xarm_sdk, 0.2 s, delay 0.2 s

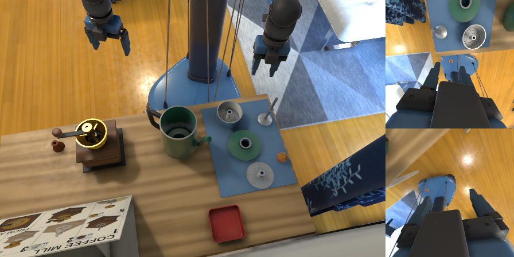R 358 -241 997, 0 0 -100, 0 -100 0, 94. L 331 250 991, 8 1 -100, 12 -99 0, 46. Base. Camera 919 131 1739, -41 -7 -91, -21 98 2
right.set_servo_cartesian([357.9, -241.0, 996.8, 179.8, -0.1, -0.2])
right.set_gripper_position(850)
left.set_servo_cartesian([331.0, 249.6, 991.1, 179.9, -4.5, 7.0])
left.set_gripper_position(419)
base.move(0.0, 0.0, 0.0)

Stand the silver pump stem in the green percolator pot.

right.set_servo_cartesian([357.5, -243.0, 996.4, 180.0, -0.2, -0.2])
left.set_servo_cartesian([330.6, 247.7, 991.8, 180.0, -4.6, 7.0])
base.move(13.2, 71.7, -3.0)
